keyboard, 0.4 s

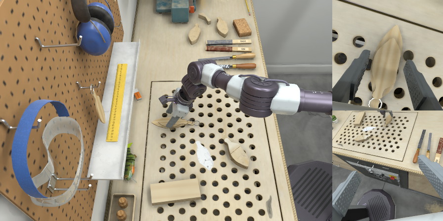R 555 713 1011, -70 61 -37, -45 2 89, 104. L -47 1054 744, -44 90 0, 1 0 100, 59. Camera 1086, -4 80 60, 100 5 0

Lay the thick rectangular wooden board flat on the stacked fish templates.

L> d3 r45 s56 q1 z44
